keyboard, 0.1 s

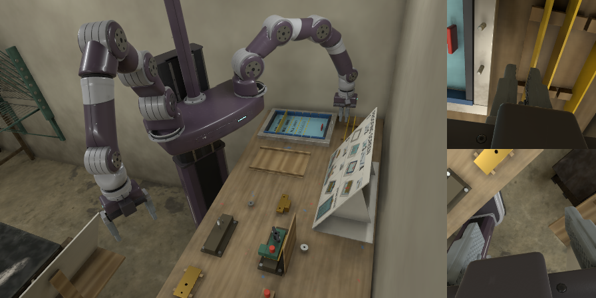R -334 607 540, 0 100 0, -82 0 -58, 94. L 444 821 1245, -1 100 0, 91 0 -41, 14. Base. Camera 904, -9 59 80, 99 15 0

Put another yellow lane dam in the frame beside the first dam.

L> d19 s9
